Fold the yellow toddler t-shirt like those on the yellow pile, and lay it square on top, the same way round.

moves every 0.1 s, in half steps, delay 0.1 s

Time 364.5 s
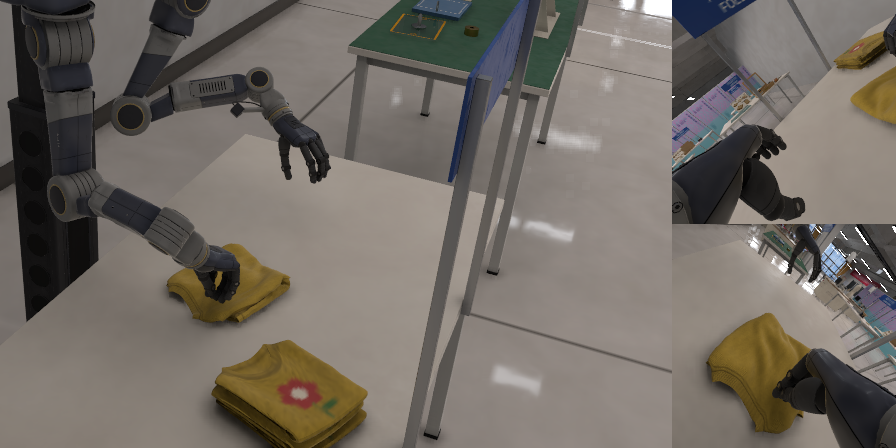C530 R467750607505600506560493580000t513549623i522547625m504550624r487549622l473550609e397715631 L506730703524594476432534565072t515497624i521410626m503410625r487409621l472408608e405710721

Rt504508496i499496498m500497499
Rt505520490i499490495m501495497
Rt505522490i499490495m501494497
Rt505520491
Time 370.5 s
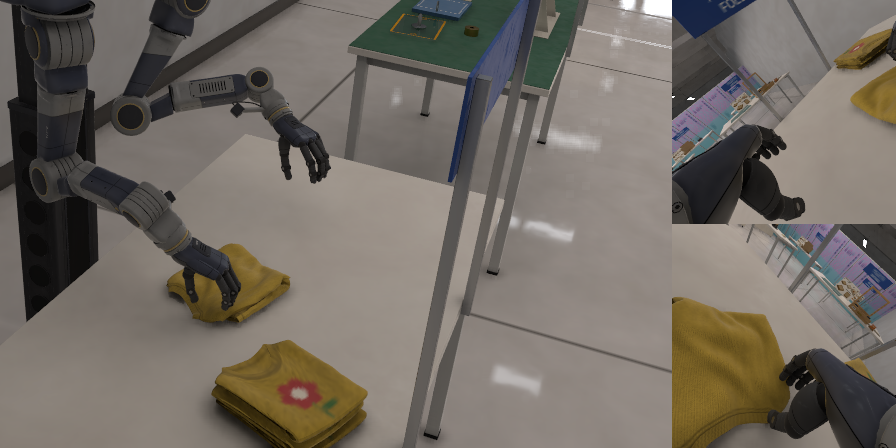C530 R467750604505600500600495498044t515517625i521576625m504576625r487577622l472579609e382716651 L506730703524594476432534565072t515497624i521410626m503410625r487409621l472408608e405710721

R498500501500532500500
R499500498498534501500
R499500498498534501500
R497500499500532500500
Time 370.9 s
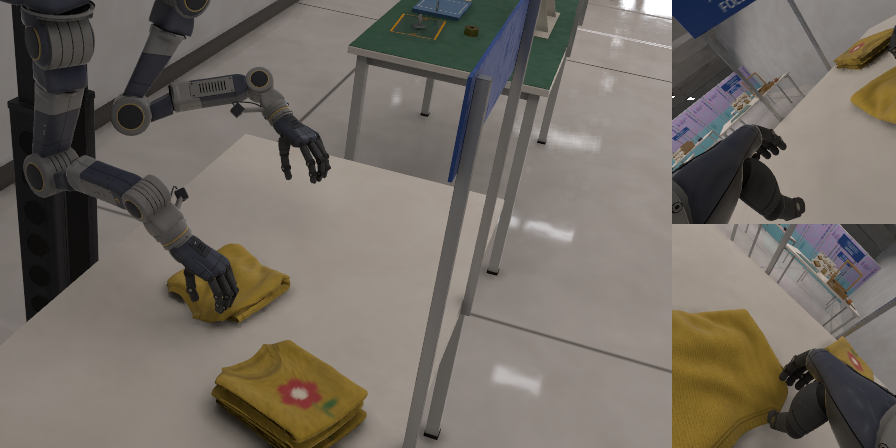C530 R467750603504600498596495472044t515517625i521576625m504576625r487577622l472579609e378716654 L506730703524594476432534565072t515497624i521410626m503410625r487409621l472408608e405710721

R498500501501532502500
R498500501501528502500
R500502500498520501500
R499504498498512501500
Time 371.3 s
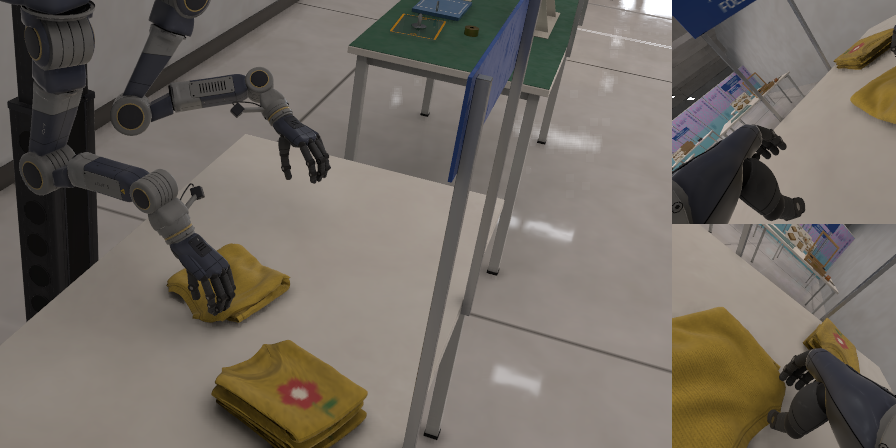C530 R466750603503600498587496452044t515517625i521576625m504576625r487577622l472579609e377715655 L506730703524594476432534565072t515497624i521410626m503410625r487409621l472408608e405710721

R497508499
R497512499
R497516499
R497518499
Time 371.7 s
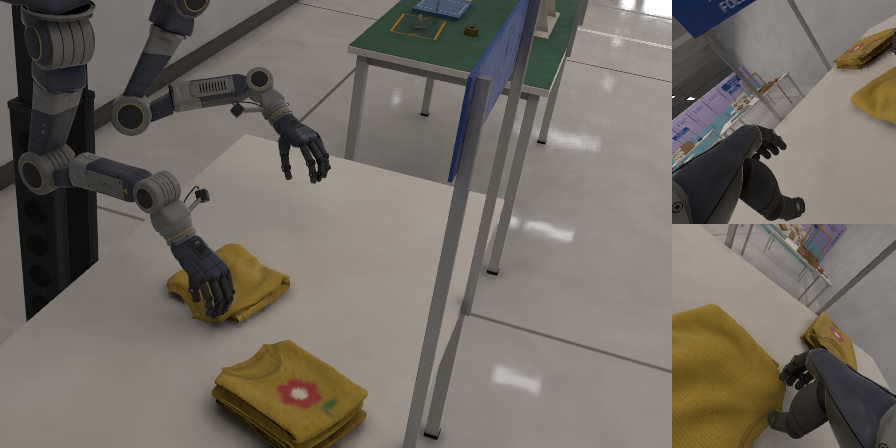C530 R467753603503600498586496449044t515517625i521576625m504576625r487577622l472579609e376715656 L506730703524594476432534565072t515497624i521410626m503410625r487409621l472408608e405710721

R497520499
R498520501
R498520501
R498514501i500500501
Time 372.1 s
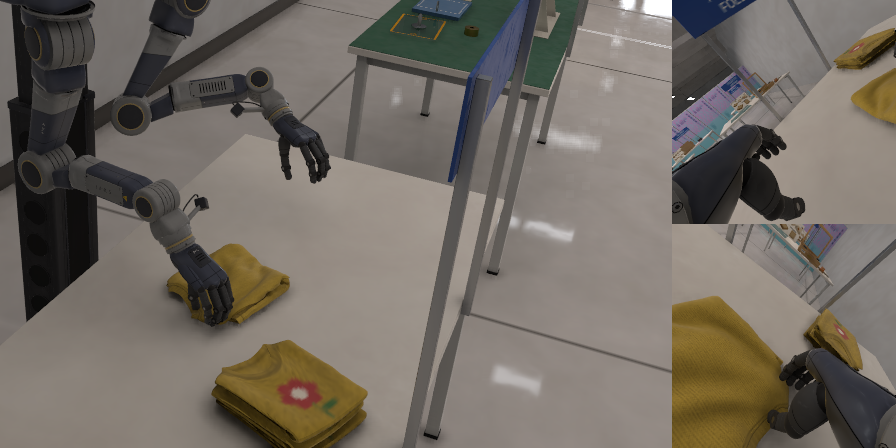C530 R467757602503600497586496449044t515517624i521576625m504576625r487577622l472579609e376715656 L506730703524594476432534565072t515497624i521410626m503410625r487409621l472408608e405710721

R496514502t500501500
hold
hold
Rt500505500i500494500m500495500r500494500l501495500
hold
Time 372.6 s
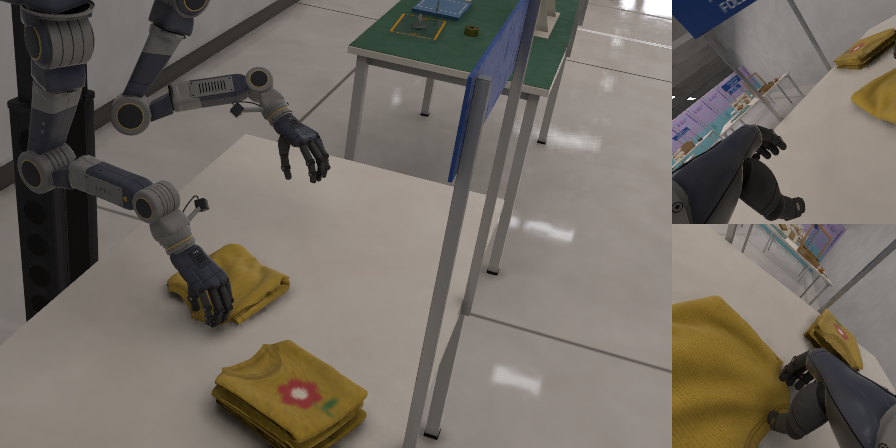C530 R467757602503600497586496449044t515516624i521575626m504576625r487577622l472579609e376715656 L505730703524594476432534565072t515497624i521410626m503410625r487409621l472408608e405710721

Ri500494500m500495500r500494500
Rt500505500i500495500m500496500r500496500l500496500
hold
Rt500505500
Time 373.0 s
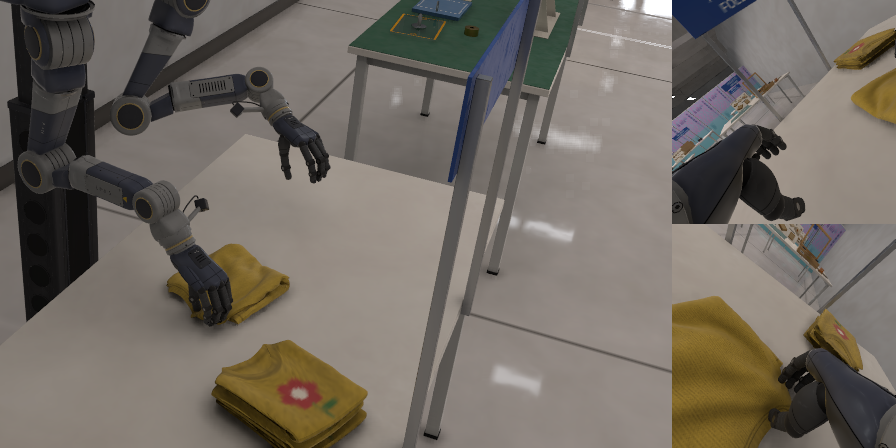C530 R467757602504600497586495449035t514520624i521571626m504570625r487570622l473573609e376715656 L505730703524594476432534565072t515497624i521410626m503410625r487409621l472408608e405710722

Rt501505500
Rt501508499i500494499m500497499r500494500l500493500
Rt502518495i500488497m500494498r500493500
Rt502521494i500486496m500493498l500493500
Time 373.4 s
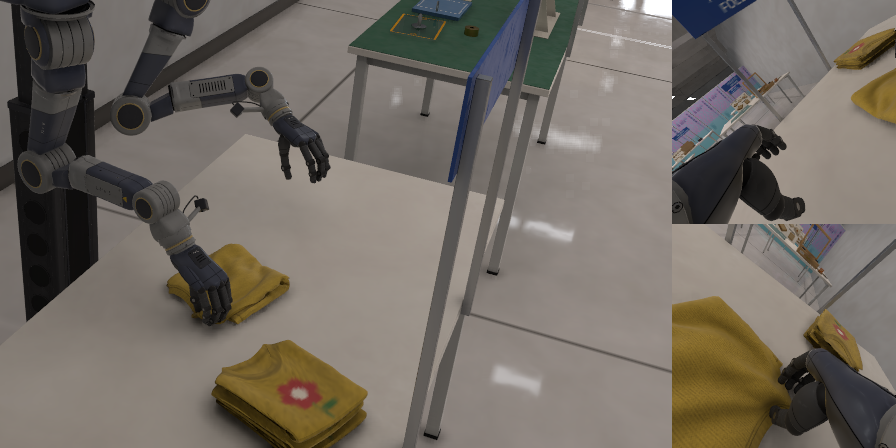C530 R467757602504600497586495449027t515526624i521568625m504568625r487566622l472568609e376715656 L505730703524594476432534565072t515497624i521410626m503410625r487409621l472408608e405710722

Rt501512497i500491498r500496499
Rt500500501i500498501m500499501r500497500l500497500
Rt499494502m500500501r500497500l500497500
Rt499494502i500501501r500497500l500497500
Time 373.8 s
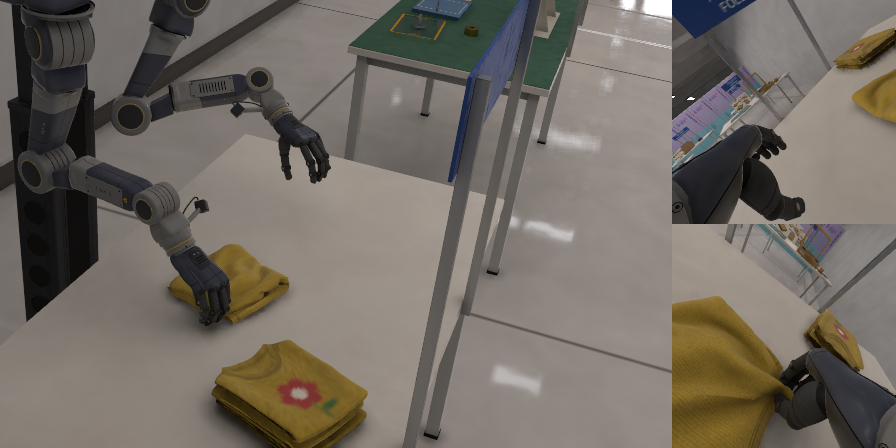C530 R467757602504600497586495449007t516538621i521559623m505562624r487561622l472563609e376715656 L506730703524594476432534565072t515497624i521410626m503410625r487409621l472408608e405710721

Rt499495502m500499501r500497500l500497500
Rt500496502i500501501
Rt500497501r500498500
Rt500500501i500499501m500499500l500499500
Rt501510497i500494499m500496499r500498500l500498500
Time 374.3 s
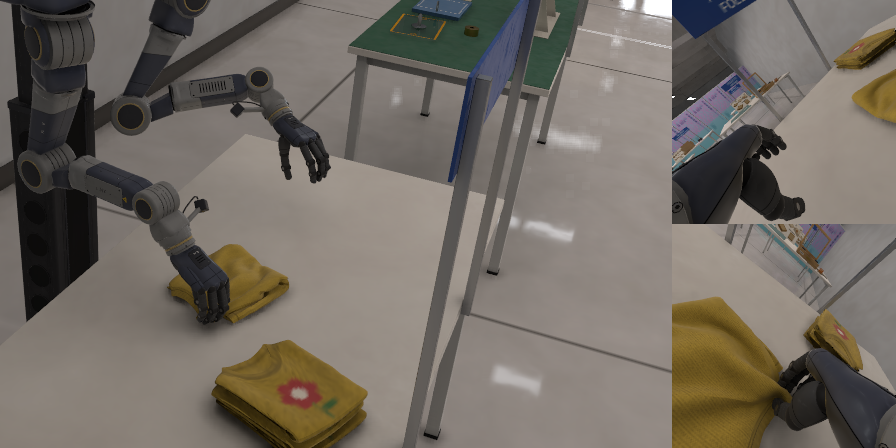C530 R467757602504600497586495449012t515533623i521558624m505561625r487557622l472559609e376715656 L506730703524594476432534565072t515497624i521410626m503410625r487409621l472408608e405710722

Rt502521492i500489496m500493497
Rt503526489i499486495m500491497r500498500l500498500
Ri499487495r500498500l500498500
hold
Rt503522490i500486495m500493498r500498500l500498500
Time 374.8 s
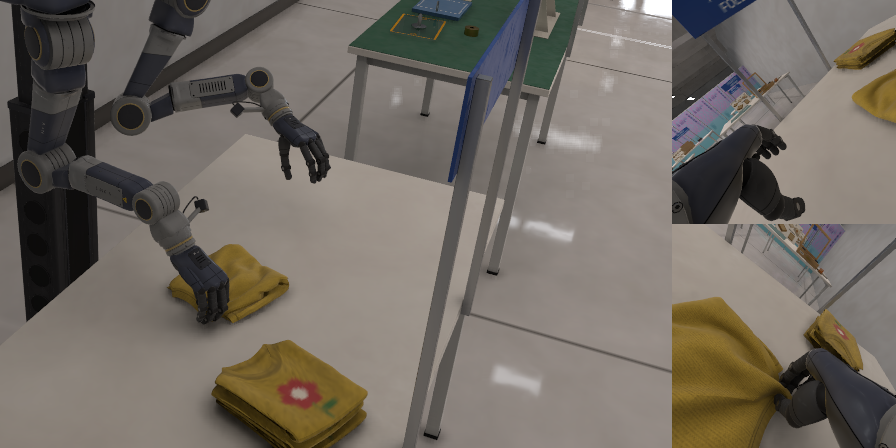C530 R467757602504600497586495449002t516540622i520556624m504557624r487554622l472556609e376715656 L506730703524594476432534565072t515497624i521410626m503410625r487409621l472408608e405710722

Ri500485495r500498500
Rt503523489r500498500l500498500
Rt503524489i499484494m500492497r500497499
Rl500498500
Rt503525489
Ri499484494m501492497l501498500
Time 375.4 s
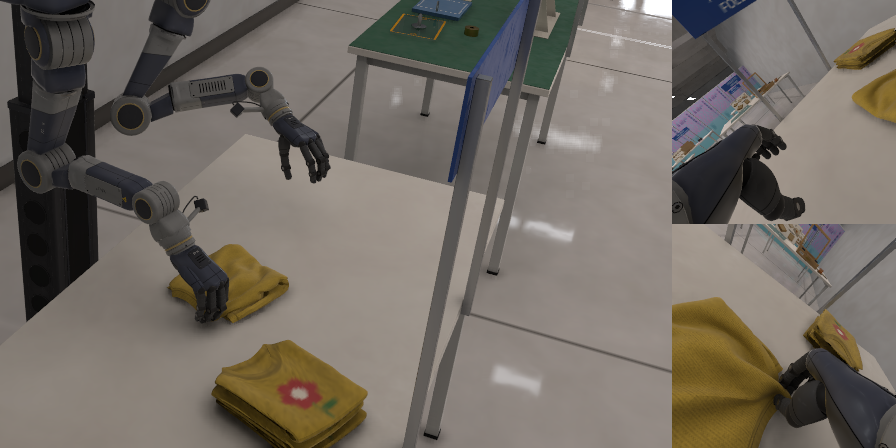C530 R467757602504600497586495449001t516539623i520555625m503555625r487551622l472553609e376715656 L505730703524594476432534565072t515497624i521410626m503410625r487409621l472408608e405710722

R495510503r501498500 L500500500t500493500i500504500m501505500r500506500l500505501
R495498504t503526488i499483493 L503498505t500486500i500511500m501512500r500513500l500512501
R496484506497498504500t503527488m501491497r500498500l500499500 L503498512501498502500i500511500m500512500r500513500l500512501
R502468508494496505500i501482493r500498500 L503498516t500495500i500510500m500505500r500505500l500504500
R505454511493496504500m500492496 L502498519503498501500t500497500m500504500r500503500l500502500
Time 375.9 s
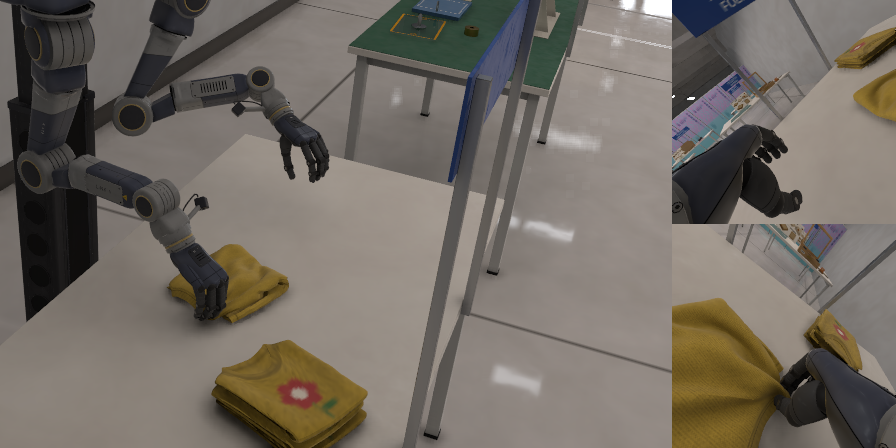C530 R467754603502600496586496450001t514538623i517555625m504554625r487550622l473551610e376715656 L506730705524594477431533564049t515485624i521420626m504421625r487421621l472420609e407711722

R507446514495496503500t504528487m500491496r500498500l500499500 L502498523504498503500t500497500i500502500m500502500
R508444521495494503500m500490495l500498500 L506496526502496504500t501486498i500506499m500505499
R511442523496494500500r500497499 L507496528502496504500t500497500i500502500m500501500
R517438530499492498500t503529487i492486494 L507498528502498504500t500502500i500499500
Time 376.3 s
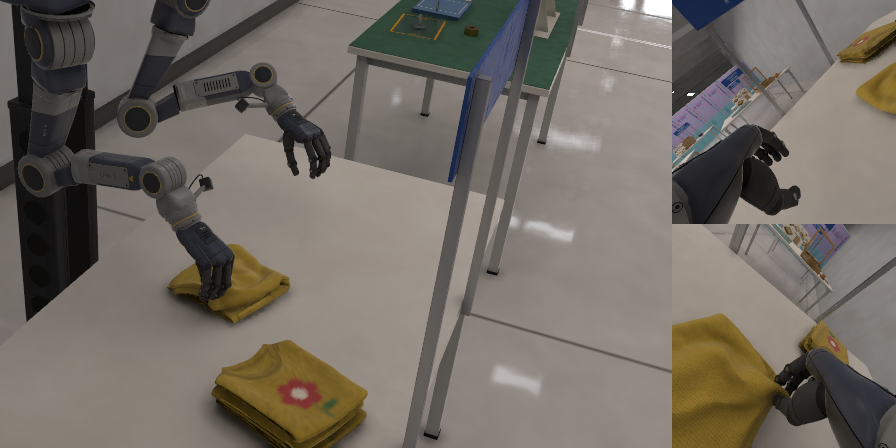C530 R468743606500600491588495453000t515538623i527551625m504555626r487549622l472550610e378716652 L508729710522595479429531563037t516477623i521426625m504424625r487423621l472421609e410713725

R520436537499490498500 L508498530504498503500t499507501i500497500
R525438541499490498500i494485493 L508498530504496503500i500498500
R524446544501490497500i499481492 L506498530504496505500
R525452546501490497500m501488495 L506498530503496505500
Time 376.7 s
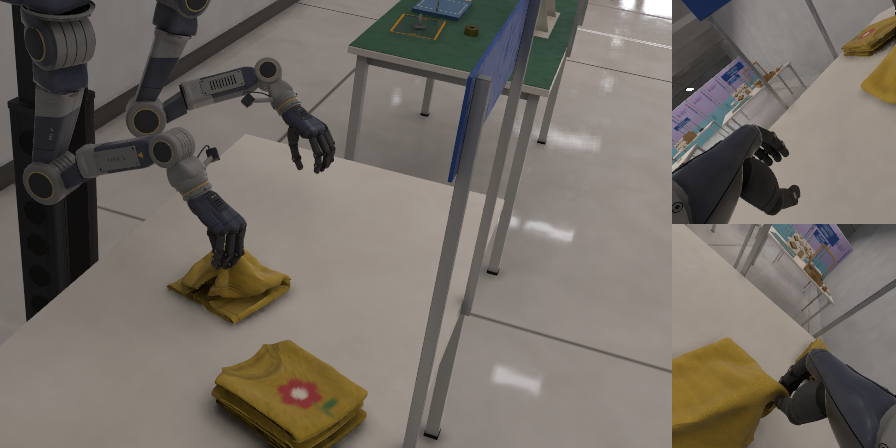C530 R474729614503600490591494459000t514540623i523553626m503556626r487547622l472549610e383717646 L510729716520596482427527562044t515483624i521424625m504424625r487423621l472421609e414714728

R525458548503490496500 L506498530502496504500
R526464549505490496500t507528487 L506498530504496503500
R526470549505490496500 L507498528
R525474546505490496500t507529487 L505498524504498503500
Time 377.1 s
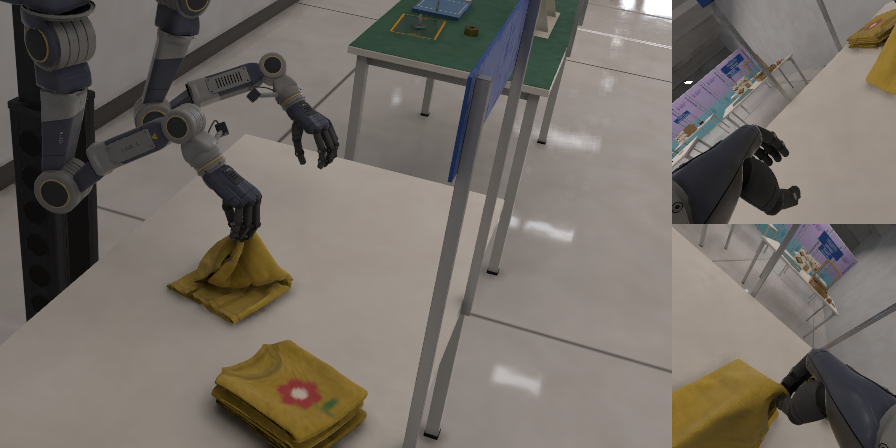C530 R480721625506600493594492466000t511539623i517554626m503555626r487547621l472549610e390717640 L512729723518597485424524561044t515483624i521424625m504424625r487423621l472421609e417715731

R523478542505490496500i503480492e526496476 L504498522502498504500
R519484540503492496500t507529486 L503498521501498502500
R517488534503494496500 L503498516501498502500
R514490529504494498500t507530486m502488494 L502498513503498501500
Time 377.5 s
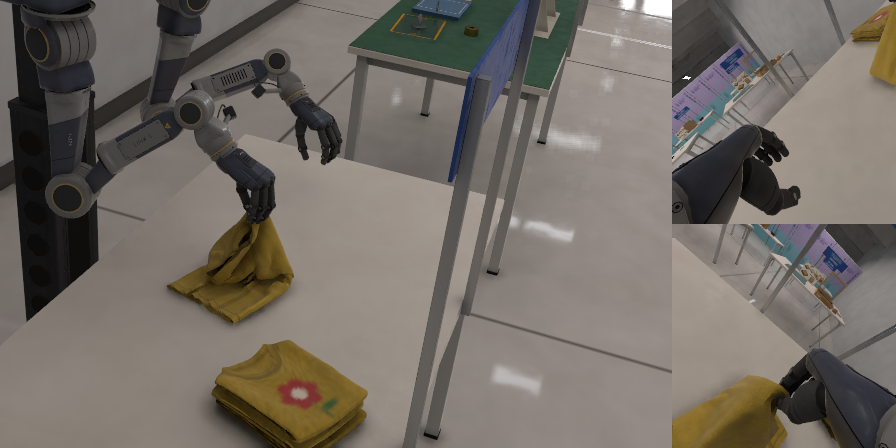C530 R486716634509599496596490472000t512539624i519553626m503555626r487547621l472549610e395716636 L513729728516598486423521560044t515483624i521424625m504424625r487423621l472421609e420716734

R505494515t506530486i500480491
R500498504 L498498501500500500500
hold
hold
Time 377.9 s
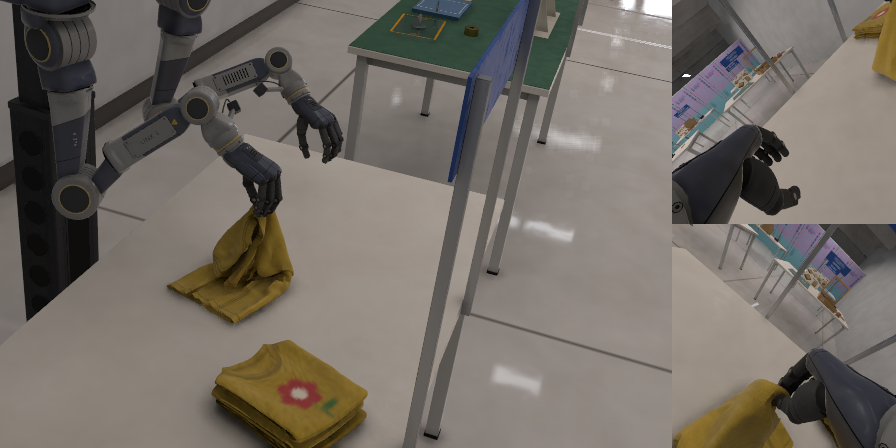C530 R487716637510599497596490474000t513539624i520553626m503555626r487547621l472549610e397716635 L513729729516598487422520560044t515483624i521424625m504424625r487423621l472421609e421716735

hold
hold
R497500499
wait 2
R498498501
R503492510499498498500
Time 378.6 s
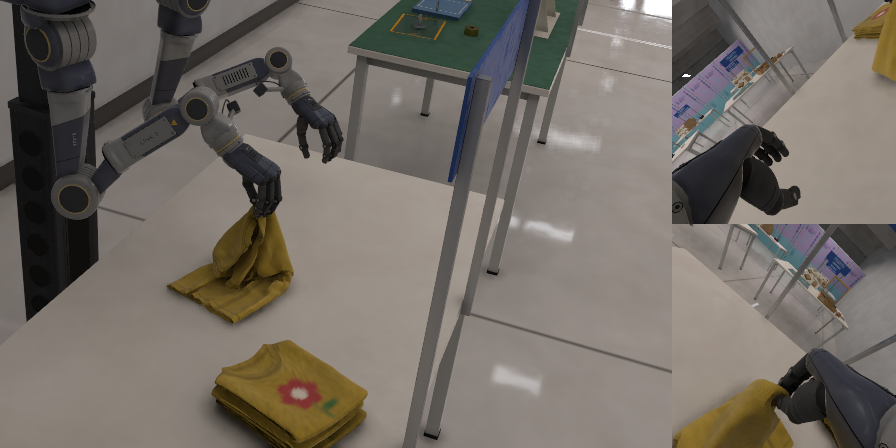C530 R487716637510599497596490474000t513539624i520553626m503555626r487547621l472549610e397716635 L513729729516598487422520560044t515483624i521424625m504424625r487423621l472421609e421716735

R510486520499496498500
R515484526499496498500 L498500501
R517484530499494498500
R519484535500492500500
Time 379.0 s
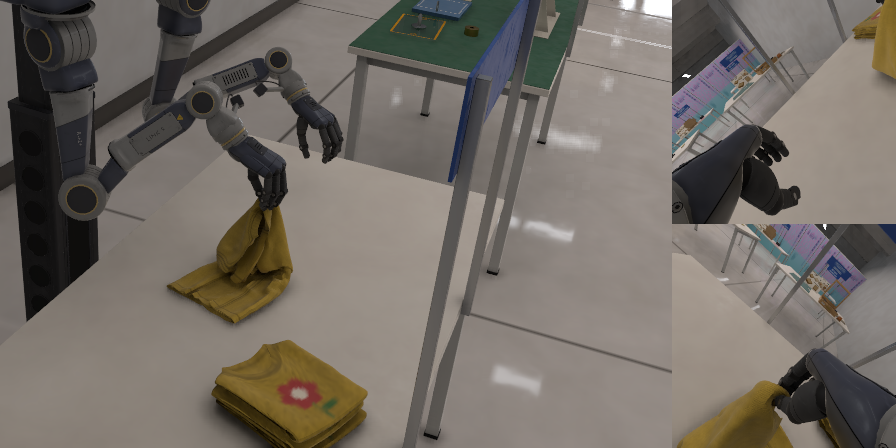C530 R491713642511599496597488478000t513539624i520553626m503555626r487547621l472549610e402715633 L513729729516598487422520560044t515483624i521424625m504424625r487423621l472421609e421716735

R522486540502492499500
R524492544501492497500
R525500548501490497500
R529508550501490497500
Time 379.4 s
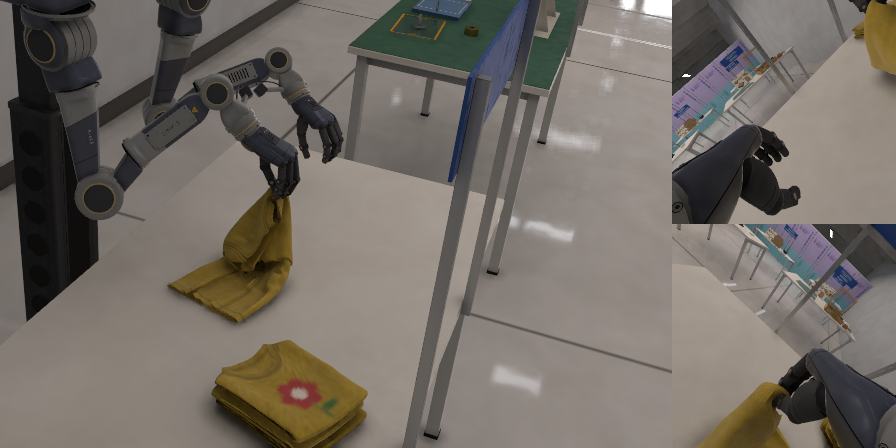C530 R497711652512599498598488484000t513539624i520553626m503555626r487547621l472549610e410713631 L513729729516598487422520560044t515483624i521424625m504424625r487423621l472421609e421716735

R530516552499490498500
R531522554499490498500
R530526552501490497500
R525528548501490497500
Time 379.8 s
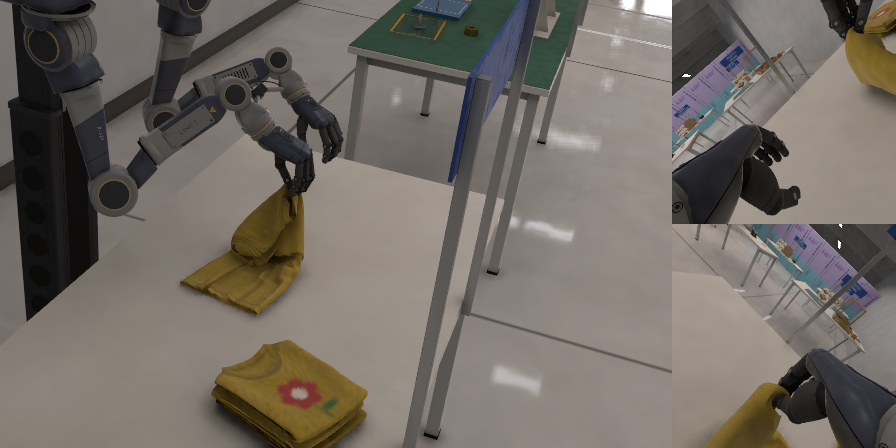C530 R504716663513599498599487492000t513539624i520553626m503555626r487547621l472549610e415711632 L513729729516598487422520560044t515483624i521424625m504424625r487423621l472421609e421716735

R522530545501490497500
R519532544501492497500
R517534540499492498500
R517536534500494500500
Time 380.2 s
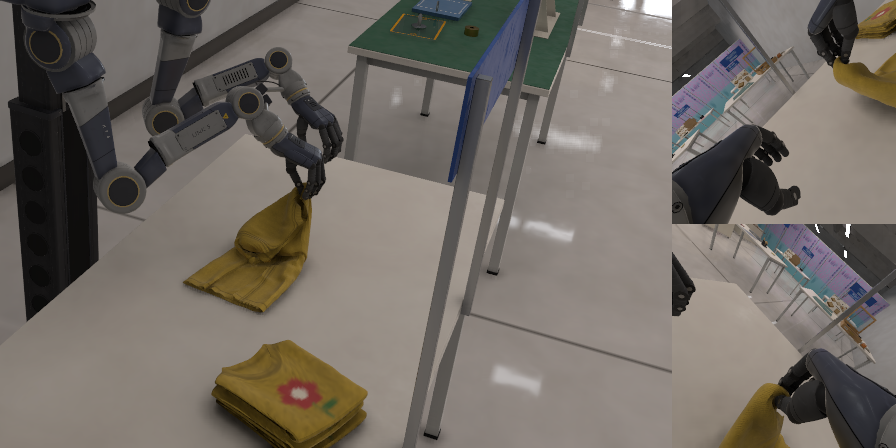C530 R510724673514599499599486498000t513539624i520553626m503555626r487547621l472549610e418710634 L513729729516598487422520560044t515483624i521424625m504424625r487423621l472421609e421716735

R515536531502496499500e511496499
R511534528502496499500
R509530522500494500500
R505526520
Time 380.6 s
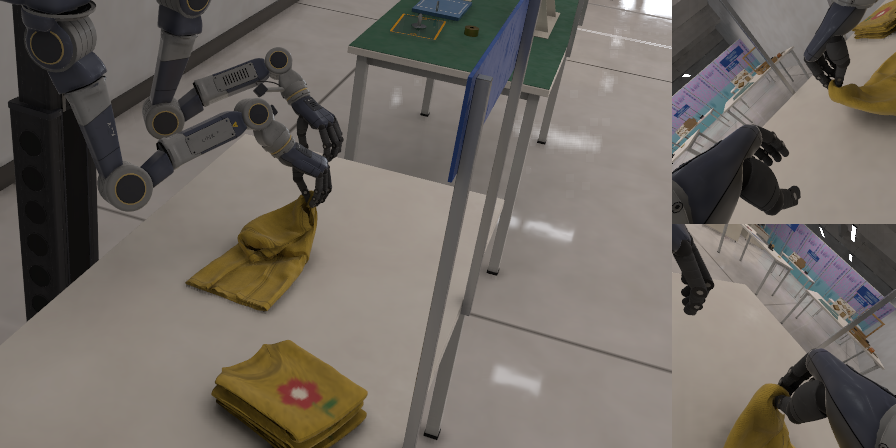C530 R513732679514599500599486502000t513539624i520553626m503555626r487547621l472549610e420709634 L513729729516598487422520560044t515483624i521424625m504424625r487423621l472421609e421716735

R503520514501498497500
R502512508
hold
hold
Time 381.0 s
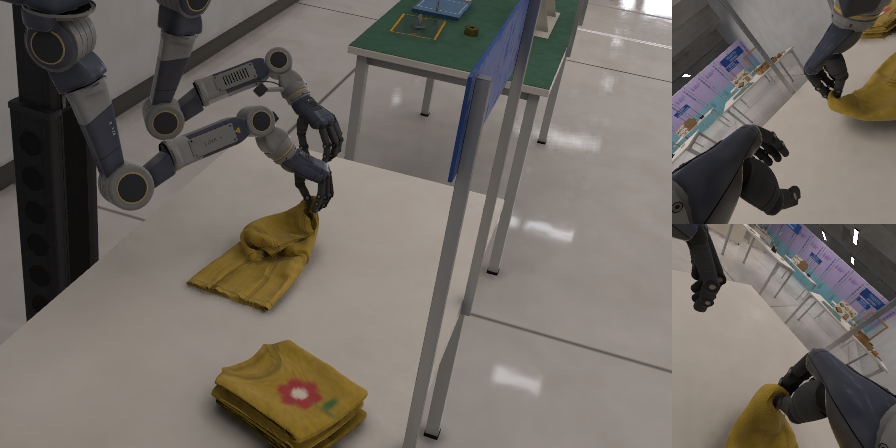C530 R514735681514599500599486503000t513539624i520553626m503555626r487547621l472549610e420710635 L513729729516598487422520560044t515483624i521424625m504424625r487423621l472421609e421716735

hold
hold
R499508507500498500500
R503518514
R507526519500498500500
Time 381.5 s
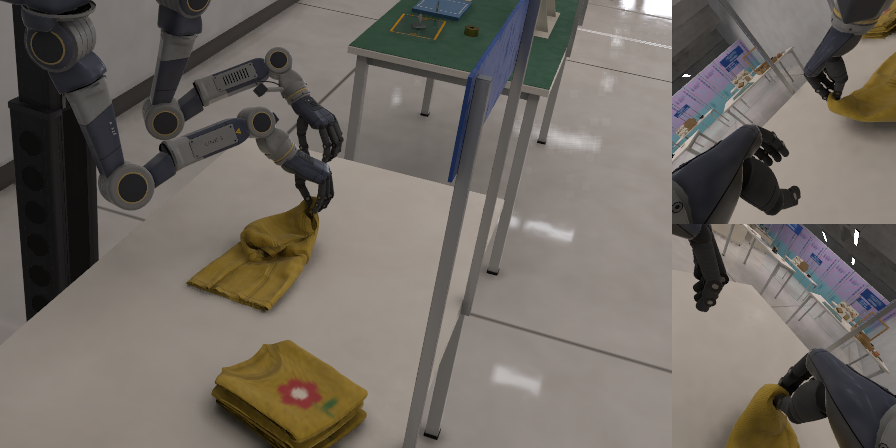C530 R514737683514599500599486504000t513539624i520553626m503555626r487547621l472549610e420709635 L513729729516598487422520560044t515483624i521424625m504424625r487423621l472421609e421716735

R508532521500496500500
R510538524500496500500
R510540526500496500500
R510538524
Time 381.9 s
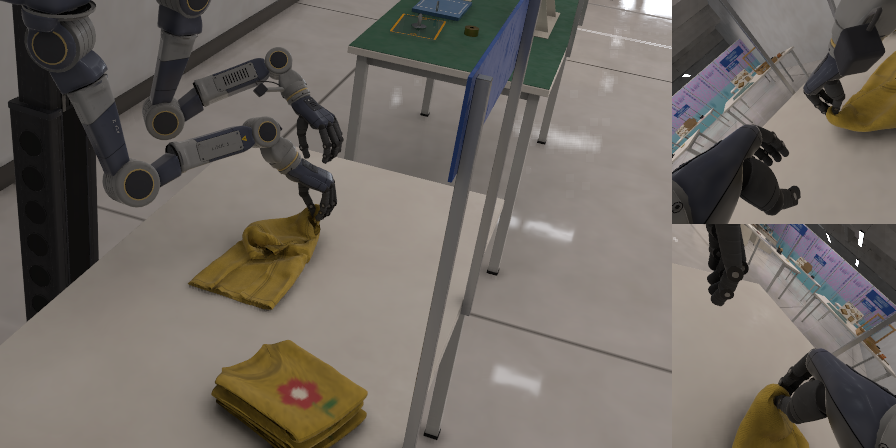C530 R517745688514599500599486507000t513539624i520553626m503555626r487547621l472549610e423708637 L513729729516598487422520560044t515483624i521424625m504424625r487423621l472421609e421716735

R508536521502498499500
R506530517502498499500
R503522512499498498500
R501510506
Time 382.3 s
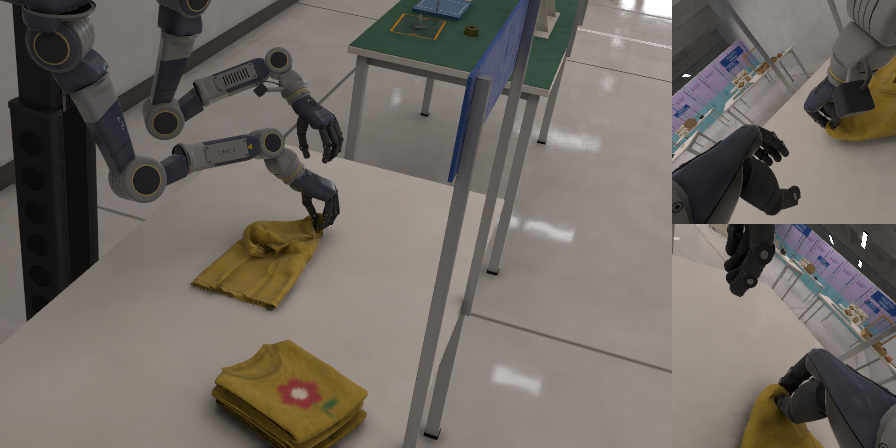C530 R519752692514599500599486508000t513539624i520553626m503555626r487547621l472549610e425708639 L513729729516598487422520560044t515483624i521424625m504424625r487423621l472421609e421716735

hold
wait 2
R498498501t505526488i500484493m501491495r500503501l499502500
R501498502t503508496i501498498m501502498r500508501l497510501
R501498502t501488500i500515500m501512499r498526502l498520501
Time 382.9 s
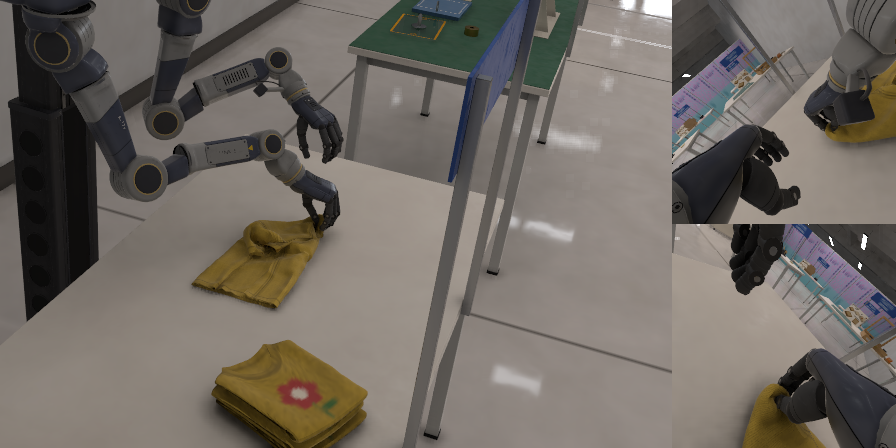C530 R520753693514599500599486508000t515540624i524553626m503555626r487550622l471552610e425707640 L513729729516598487422520560044t515483624i521424625m504424625r487423621l472421609e421716735

R501496502t500479501i499518500m501517500r499527501l500524500
Rt501476502i498519499m501519500r501519500l502517499
R497494499t500486501m500511500r502507498
R496486497501502502500t500496500i499505499m500504499l502504499
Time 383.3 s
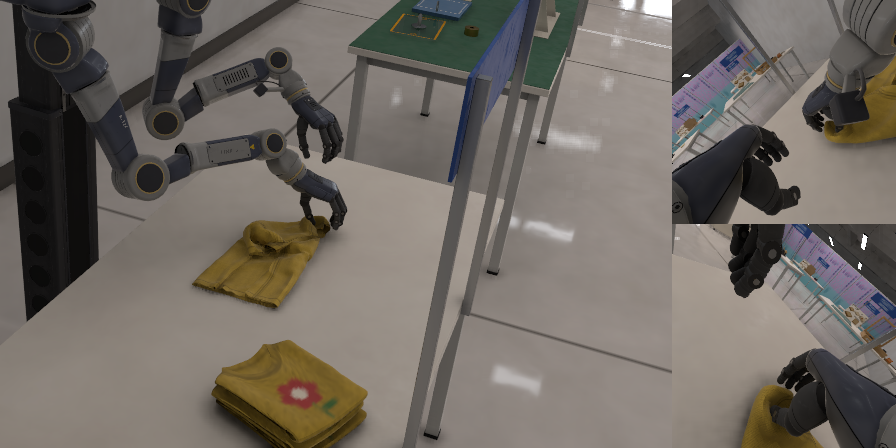C530 R520752693514599500599486508040t515519625i521573625m504575625r487575623l472575610e426707640 L513729729516598487422520560044t515483624i521424625m504424625r487423621l472421609e421716735

R498478496501504502500i500501500
R496464493501504502500m500499500
R495454489499506503500
R494452483499506503500
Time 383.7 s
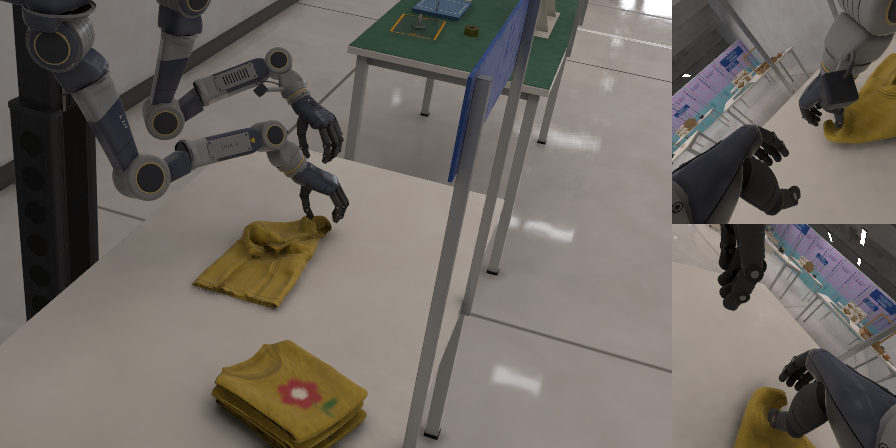C530 R519745692512599500599488505041t515519624i521574625m504575625r488575622l473577609e427706639 L513729729516598487422520560044t515483624i521424625m504424625r487423621l472421609e421716735

R491456482499506503500
R489468478500508504500
R487482473500508504500
R482490464499510503500
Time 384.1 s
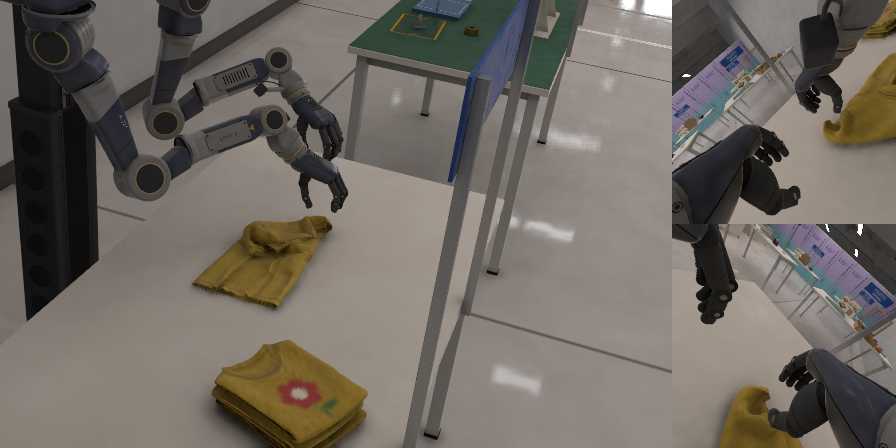C530 R517738687510600500600490499040t515519624i521574625m504574625r488575622l473577609e426707638 L513729729516598487422520560044t515483624i521424625m504424625r487423621l472421609e421716735

R478492455501510502500
R475494443501510502500e472514478
R470494434499510503500
R468494429500510504500
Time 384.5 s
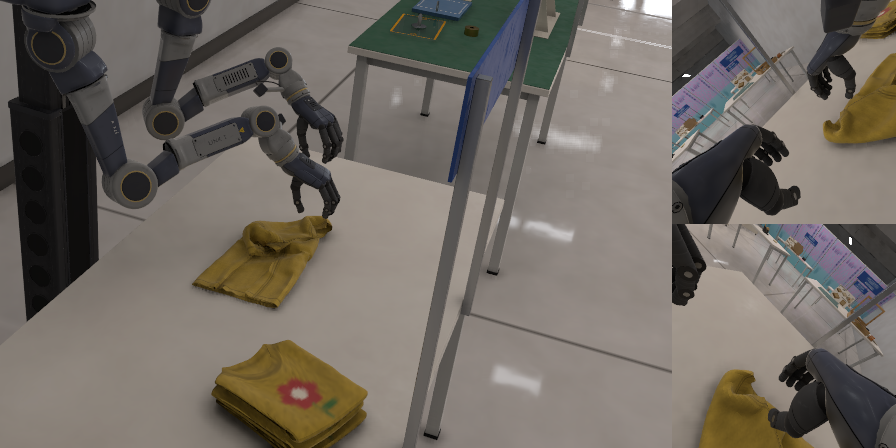C530 R512736675508600499599492491040t515519624i521574625m504574625r488575622l473577609e419710634 L513729729516598487422520560044t515483624i521424625m504424625r487423621l472421609e421716735

R465496428500510504500
R464498426500512504500
R463498424499512503500
R465498428499510503500
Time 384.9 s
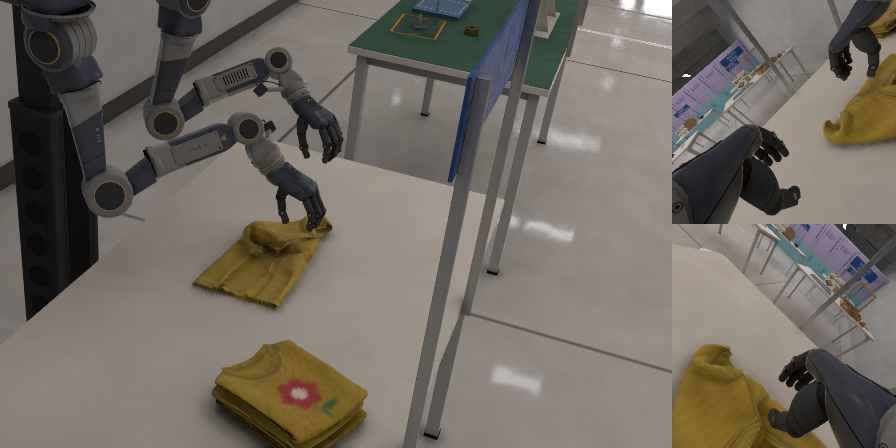C530 R504736659506600499598494483040t515519624i521574625m504574625r488575622l473577609e408714633 L513729729516598487422520560044t515483624i521424625m504424625r487423621l472421609e421716735

R465498433500510504500
R467498436500510504500
R468500442499508503500
R468504442501508502500
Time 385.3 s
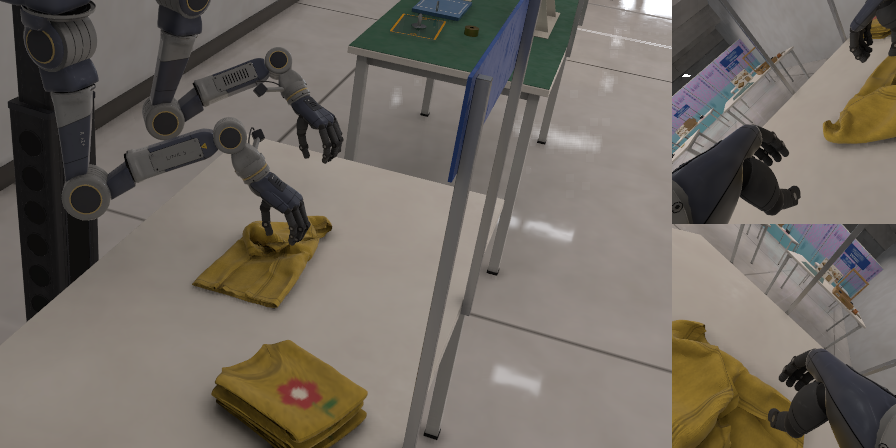C530 R497736645503600499597497476040t515519624i521574625m504574625r488575622l473577609e399716635 L513729729516598487422520560044t515483624i521424625m504424625r487423621l472421609e421716735

R467508441501508502500
R468510442498508501500
R468512442498508501500
R466514443501508502500
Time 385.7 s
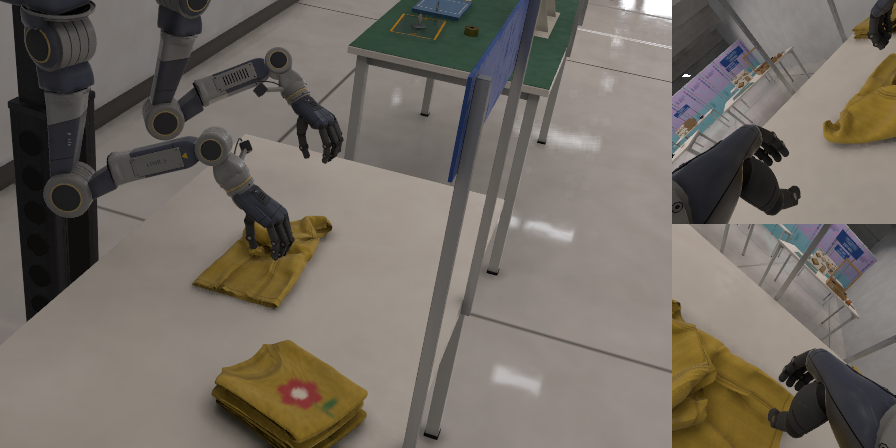C530 R489738632502600499595498470040t515519624i521574625m504574625r488575622l473577609e391717639 L513729729516598487422520560044t515483624i521424625m504424625r487423621l472421609e421716735

R467516445501508502500
R468516444501508502500
R468518442499508503500
R467520445498508501500
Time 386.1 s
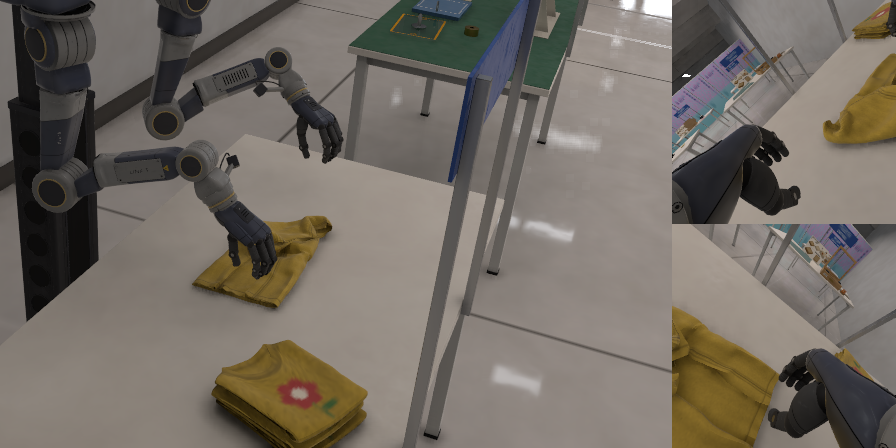C530 R482742619501600499593499464040t515519624i521574625m504574625r488575622l473577609e386717644 L513729729516598487422520560044t515483624i521424625m504424625r487423621l472421609e421716735

R469520450500508500500
R481512469
hold
R497500499
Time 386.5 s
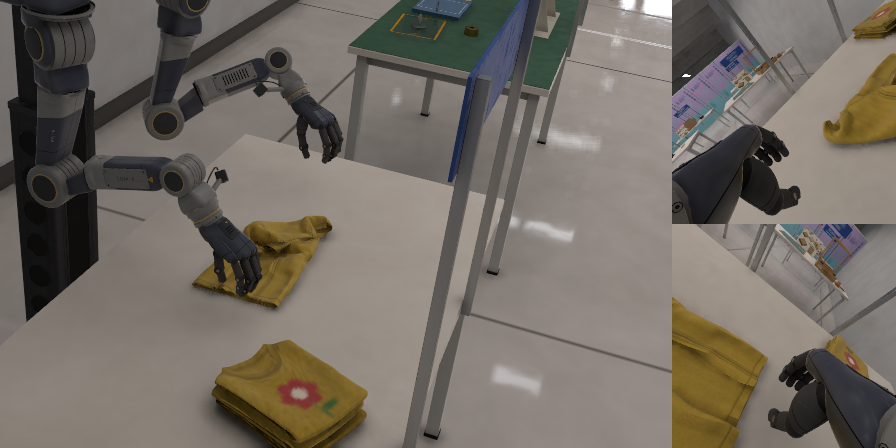C530 R478745612500600500592499461040t515519624i521574625m504574625r488575622l473577609e383717647 L513729729516598487422520560044t515483624i521424625m504424625r487423621l472421609e421716735

hold
Rt500501500r500498500l500498500 L497498499
R497500504t500506499i500498500m500499500 L494500487500502500500
R495500507t500502500m500498500 L490500476501506502500
R493500508500498500500t500507499i500497500 L488500466504508503500
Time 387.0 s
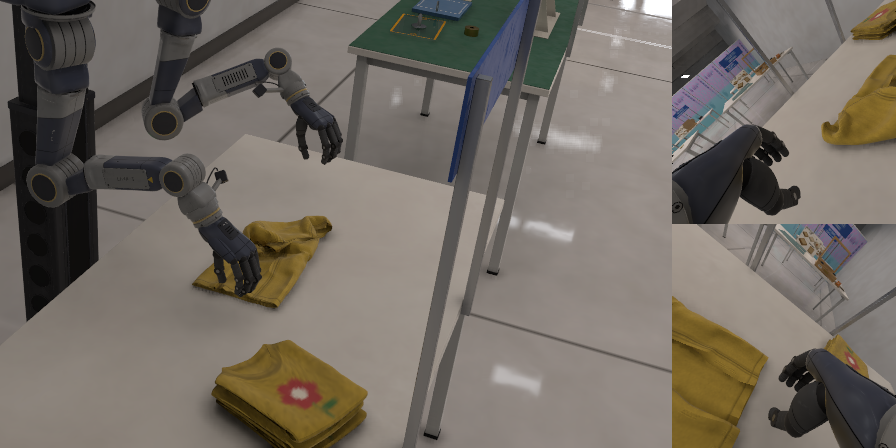C530 R477745613500600499592499461036t515523624i521573625m504574625r488573622l473575609e383717647 L512729726515598487424520561044t515483624i521424625m504424625r487423621l472421609e420716734

R491500509t500499500i500501500m499500500 L486500462504510503500
R490500512500498500500i501500500m500499500 L484502454501512502500
R490502512i500501500 L484504452504512503500
R490502512500498500500i500499500 L481504447504514503500
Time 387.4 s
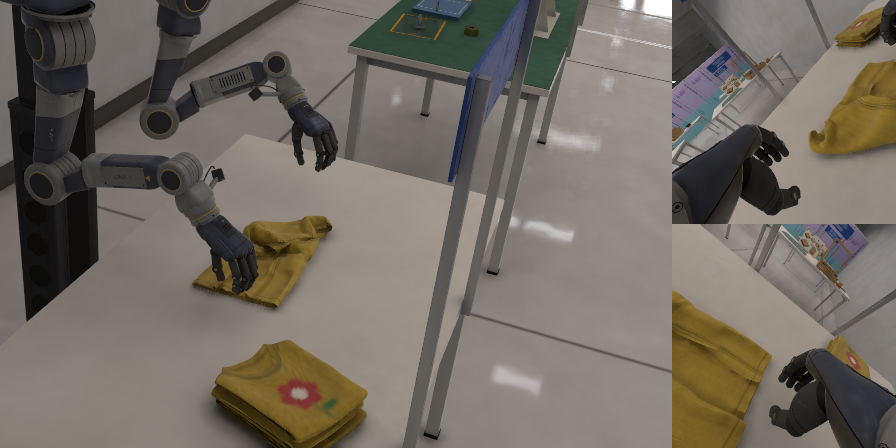C530 R476746615500600499593499462035t515522624i521573625m504572625r488573622l473575609e381717649 L509730716512599489429516568044t515483624i521424625m504424625r487423621l472421609e418716734

R489502514500496500500 L481506443504516503500
R487502515 L479508439504516505500
R486502513500498500500 L478510437504516505500
R486502516500498500500 L477510435504518503500
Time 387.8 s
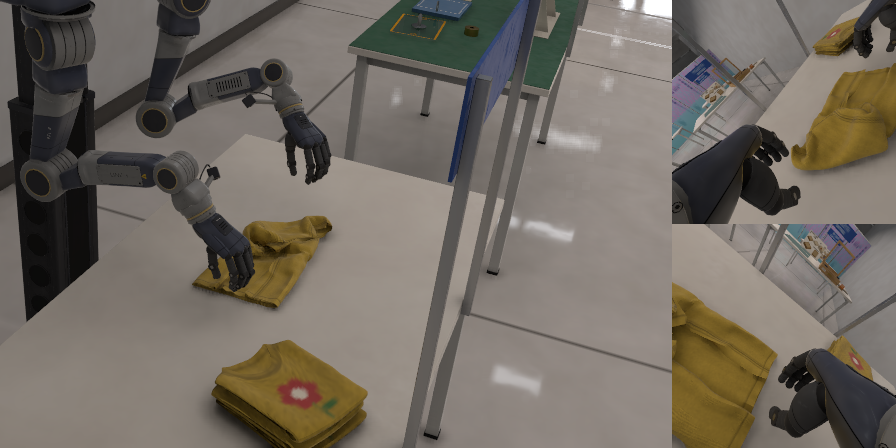C530 R473746618500600499593500464035t515522624i521572625m504572625r488573622l473575609e378716651 L504731703508599491437512577044t515483624i521424625m504424625r487423621l472421609e418716736

R486502516500496500500 L477510434504518503500
R487502515 L477512434504518505500
R487502515500498500500 L477514434504518505500
R487502515500496500500 L477516435504518503500
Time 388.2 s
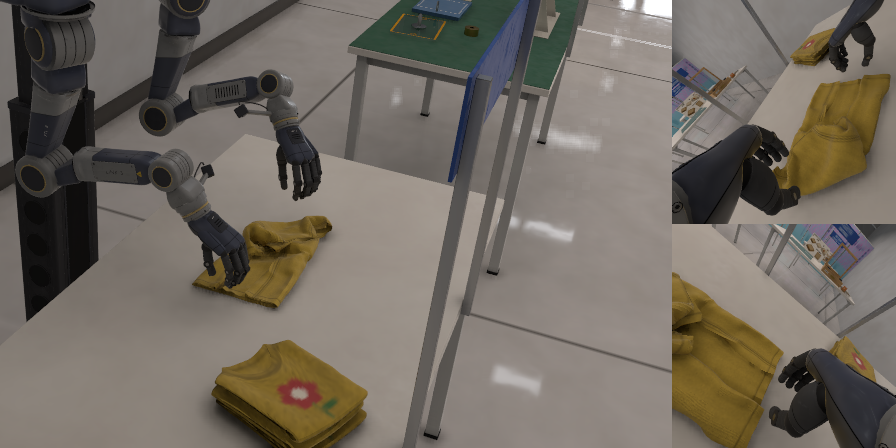C530 R471747622500600499594500466035t515522624i521572625m504572625r488573622l473575609e375715654 L499734688503600494448507585044t515483624i521424625m504424625r487423621l472421609e422717741

R487502515 L479518439504516503500
R487502515500498500500 L480520441504516503500
R487502515500498500500 L479520443503516501500
R489502514500498500500 L481518447503514501500e544498523
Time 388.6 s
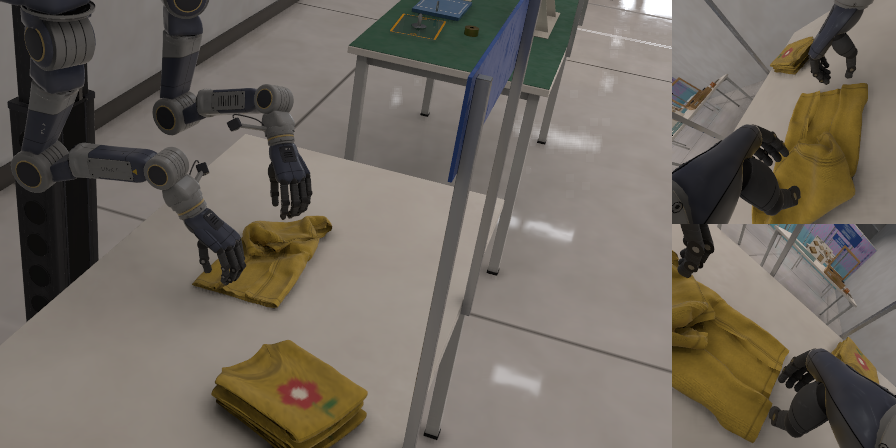C530 R468747625500600499595500468035t515522624i521572625m504572625r488573622l473575609e372714657 L495739675501600497460503591044t515483624i521424625m504424625r487423621l472421609e430717745

R488502512500498500500 L484518452503514501500
R490500512500498500500 L487520460503512501500
R491500509500498500500 L486518462501510502500
R493502508e497496512 L487514469501508502500
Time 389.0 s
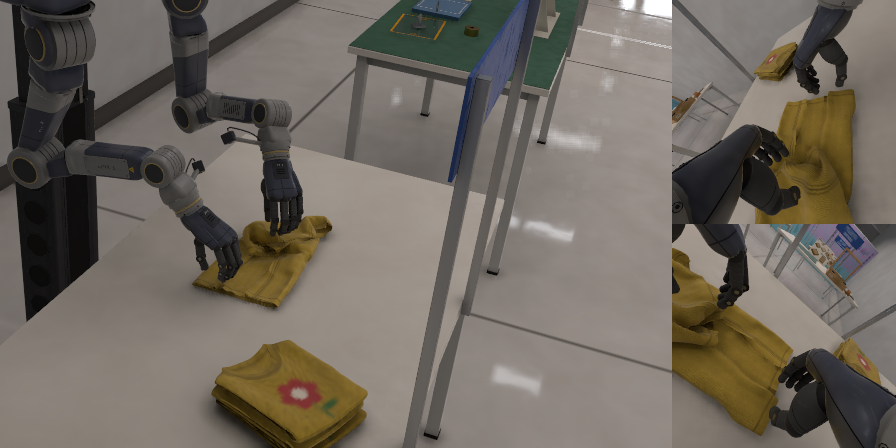C530 R467748627500600499595500470035t515522624i521572625m504572625r488573622l473575609e370713659 L491743665500600500468500595044t515483624i521424625m504424625r487423621l472421609e440716748

R495500507500498500500 L488510475501506502500
L493506486500504500500
hold
R498500501
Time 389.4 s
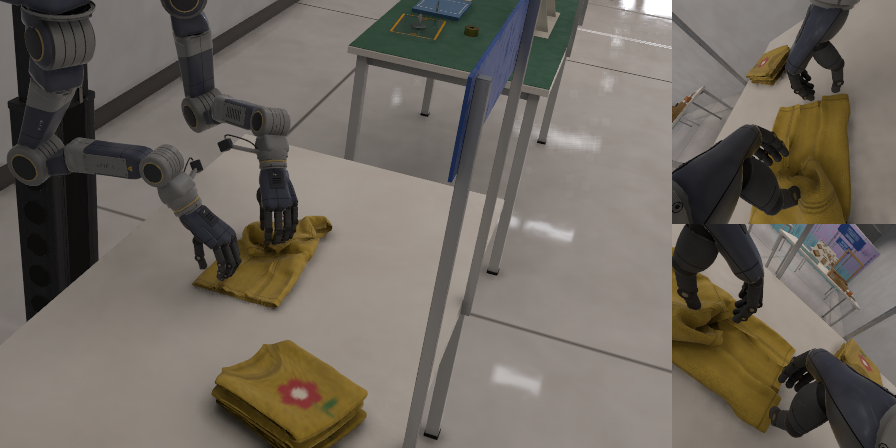C530 R466748628500600499596500471035t515522624i521572625m504572625r488573622l473575609e369713660 L490745662499600500472499596044t515483624i521424625m504424625r487423621l472421609e444715748

hold
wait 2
R498504501 L500504500
R499510503 L501510502
R499514503 L501516502
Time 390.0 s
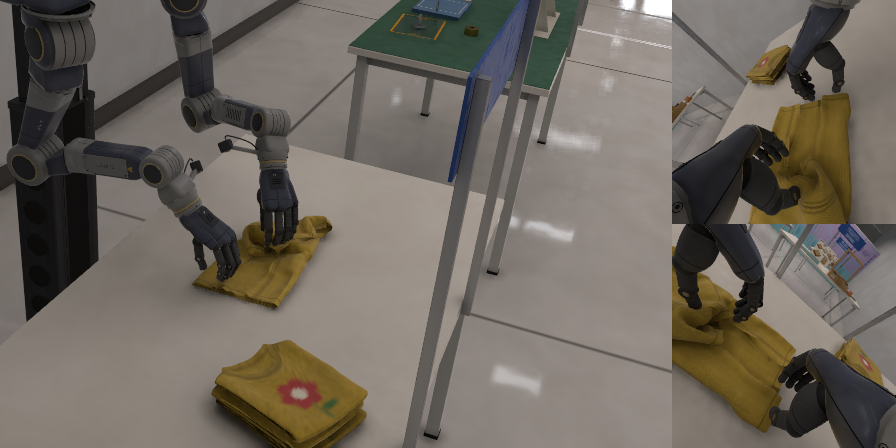C530 R466749628500600499596500471035t515522624i521572625m504572625r488573622l473575609e369713660 L490746662499600500471500596044t515483624i521424625m504424625r487423621l472421609e443715748

R498516505 L501522502
R498518505 L501524502
R499518503 L503522501
R499514503 L503518501
